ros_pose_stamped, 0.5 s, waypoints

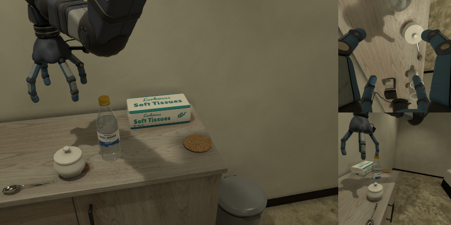R 397 -220 243, 0 0 -100, 42 91 0, 132, tips 0 -76 147, 72 0 147, 0 72 147, -72 0 147. Base. Camera -102 385 602, 24 -82 -52, -96 -29 0
pose: {position: {x: 0.3969, y: -0.2197, z: 0.2430}, orientation: {x: -0.217, y: -0.976, z: 0.001, w: 0.002}}
gripper: {position: 0.1319}
thumb: {thumb_x: 0.0000, thumb_y: -0.0756, thumb_z: 0.1470}
index: {index_x: 0.0724, index_y: -0.0001, index_z: 0.1474}
middle: {middle_x: 0.0001, middle_y: 0.0724, middle_z: 0.1474}
ring: {ring_x: -0.0724, ring_y: -0.0001, ring_z: 0.1474}
base: {forward: 0.0000, left: 0.0000, turn_left: 0.000}

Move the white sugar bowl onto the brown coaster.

pose: {position: {x: 0.4079, y: -0.1619, z: 0.1835}, orientation: {x: -0.383, y: -0.924, z: -0.001, w: 0.000}}
gripper: {position: 0.1297}
thumb: {thumb_x: 0.0000, thumb_y: -0.0736, thumb_z: 0.1470}
index: {index_x: 0.0724, index_y: -0.0001, index_z: 0.1468}
middle: {middle_x: 0.0001, middle_y: 0.0724, middle_z: 0.1468}
ring: {ring_x: -0.0724, ring_y: -0.0001, ring_z: 0.1468}
